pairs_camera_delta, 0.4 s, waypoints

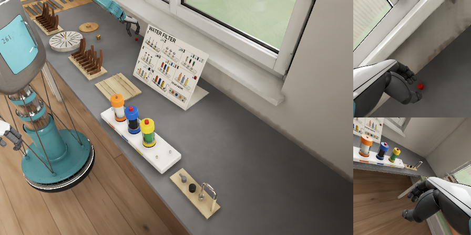R -547 87 854, 0 68 73, 98 13 -12, 33, tips 15 23 124, 24 71 125, 6 71 126. L -290 -566 1751, 0 68 73, -77 47 -43, 32, tips 15 -24 125, 24 -70 126, 6 -70 125. Base. Camera 948, 0 -68 -73

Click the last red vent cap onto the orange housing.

R: position x=+0 y=+0 z=+0 grip=+1 thumb thumb_x=+0 thumb_y=+0 thumb_z=+0 index index_x=+0 index_y=+0 index_z=+0 middle middle_x=+0 middle_y=+1 middle_z=+0 | L: position x=+13 y=+9 z=+27 rotation rx=+0.0 ry=-0.4 rz=+0.3 grip=-1 thumb thumb_x=+0 thumb_y=+0 thumb_z=+0 middle middle_x=+0 middle_y=+1 middle_z=+0 | base forward=+0 left=+0 turn_left=+0.0
